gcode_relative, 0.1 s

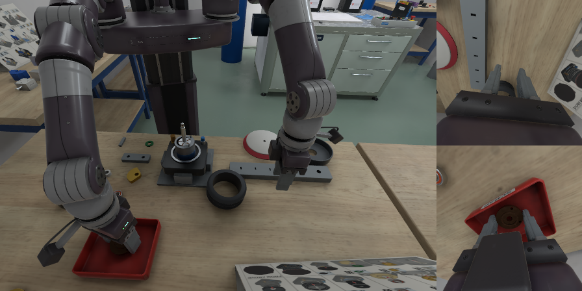R 607 -216 25, 0 0 -100, 61 79 0, 57. L 600 181 96, 0 0 -100, 93 -35 0, 36. Base. Camera 851 -71 499, -69 23 -68, 30 95 2

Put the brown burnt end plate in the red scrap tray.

T1 G91 G1 X0.0 Y0.4 Z-1.0 A0.0 B0.0 C0.0 S47.2
